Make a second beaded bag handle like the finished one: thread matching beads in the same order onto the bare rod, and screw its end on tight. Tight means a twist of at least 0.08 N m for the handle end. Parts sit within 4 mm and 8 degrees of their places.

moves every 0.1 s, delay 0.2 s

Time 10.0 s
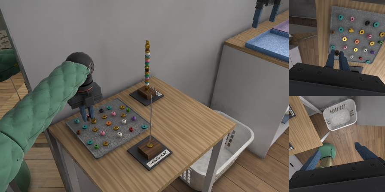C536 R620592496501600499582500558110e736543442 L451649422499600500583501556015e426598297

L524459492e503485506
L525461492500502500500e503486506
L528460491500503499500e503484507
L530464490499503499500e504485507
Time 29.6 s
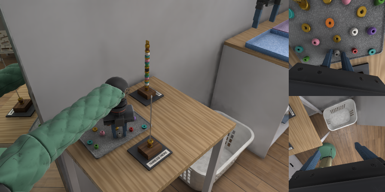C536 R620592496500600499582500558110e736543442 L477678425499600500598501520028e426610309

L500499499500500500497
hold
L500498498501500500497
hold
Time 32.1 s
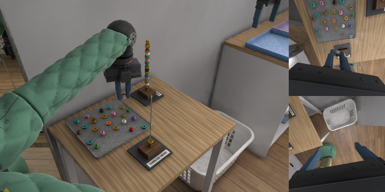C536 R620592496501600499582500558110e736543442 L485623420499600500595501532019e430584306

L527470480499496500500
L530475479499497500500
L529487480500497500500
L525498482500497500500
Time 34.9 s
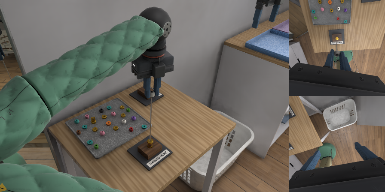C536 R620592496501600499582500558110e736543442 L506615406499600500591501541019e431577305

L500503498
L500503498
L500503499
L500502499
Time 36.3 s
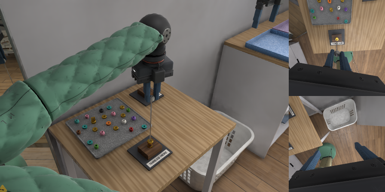C536 R620592496501600499582500558110e736543442 L506618406499600500591501541019e431579305

hold
hold
hold
L500493499
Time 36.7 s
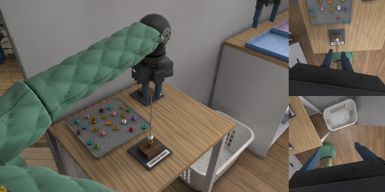C536 R620592496501600499582500558110e736543442 L506618406499600500591501541028e431579305

L499487500
L498479504
L498476511500499500500
L496488524500497500500e506492521
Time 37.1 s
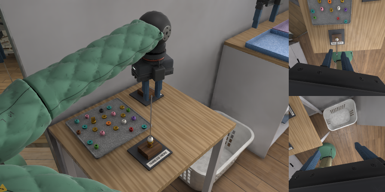C536 R620592496501600499582500558110e736543442 L505614407499600500591501541028e431577306

L494506533500496500500
L493522533500496500500
L495532528501496500500
L496537523501496500500
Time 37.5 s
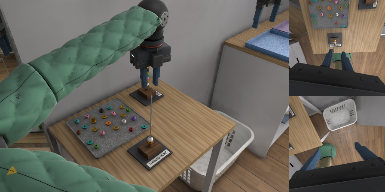C536 R620592496500600499582500558110e736543442 L504613418500600499589501545028e434576315

L496539520501495500500e500516521
L496541518501495501500e500517518
L497542515501496501500e500519517
L498543513500496500500e499522516
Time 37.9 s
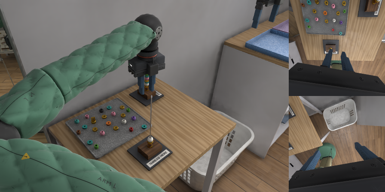C536 R620592496501600499582500558110e736543442 L501632429499600499585501552028e433583323

L498543511500496500500e499522515
L498544509501496500500e499523513
L498542507501496500500e499523512
L499536504501496500500e499520509
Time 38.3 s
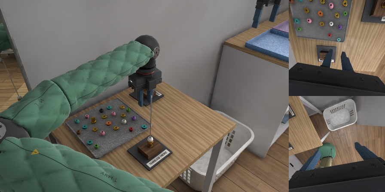C536 R620592496501600499582500558110e736543442 L501650434499600499583501556028e433592328

L499532502500496500500e500518509
L499524500500496500500e500514506
L499518500501496500500
L500511499
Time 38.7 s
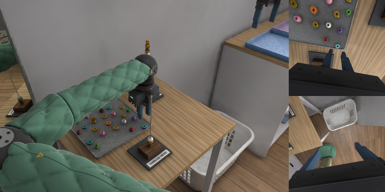C536 R620592496501600499582500558110e736543442 L500667437499600499578501562028e433598331

L500505498
hold
L500500499
hold
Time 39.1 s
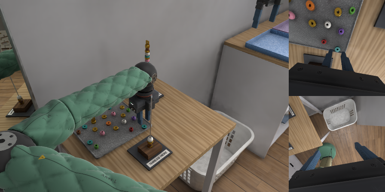C536 R620592496501600499582500558110e736543442 L500670437499600500577501564028e432600331

hold
hold
L500503500
L500509501
L500513500
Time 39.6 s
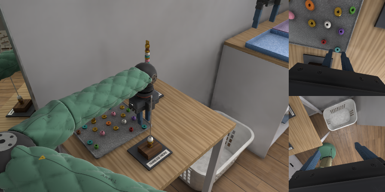C536 R620592496501600499582500558110e736543442 L500671437499600500577501564028e432601331

L500514499
L500511499
L500506499
hold
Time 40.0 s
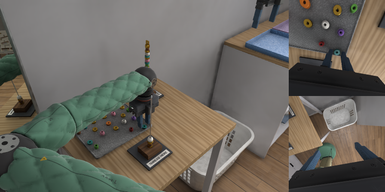C536 R620592496501600499582500558110e736543442 L500677437499600500577501564028e432604332

hold
L500499499500500500497
hold
hold
L500499498500500500497
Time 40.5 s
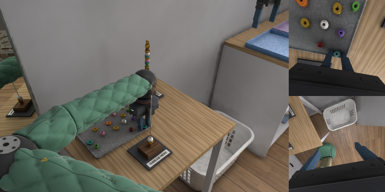C536 R620592496501600499582500558110e736543442 L500678438499600500577501564026e432604332

L500499498500500500497
L500499499500500500497
L500498499500500500497
hold
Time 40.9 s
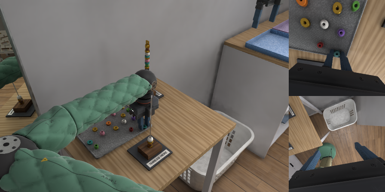C536 R620592496501600499582500558110e736543442 L500678437499600499577501564020e432604332

L500499499500500500497
hold
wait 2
L500493498
L500486498e501493502
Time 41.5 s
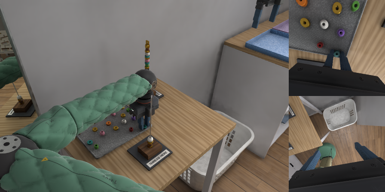C536 R620592496501600499582500558110e736543442 L500678437499600499577501564020e432605332

L500477498
L501469497500502500500
L501460495500503500500
L501453493500504500500e502480495
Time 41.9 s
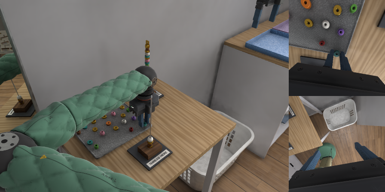C536 R620592496500600499582500558110e736542442 L500671437499600499577501563020e432600331

L502451490500504500500e502478493
L503452489500504500500e501481493
L503451487500505500500e501481493
L502454485500505500500e501483491
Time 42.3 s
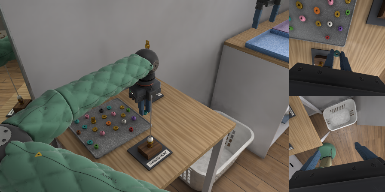C536 R620592496501600499582500558110e736543442 L501651434499600500581501559020e433590327

L502454482500504500500e501483489
L503454480500504499500e501484488
L503455478500505500500e501484488
L503458476499505500500e501486487
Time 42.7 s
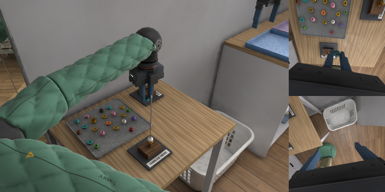C536 R620592496501600499582500558110e736543442 L502631427499600500585501553020e433582320

L504459473499504500500e501486484
L504463470500504500500e500489482
L504473469500505500500e499494481
L504485470500504500500e498499483
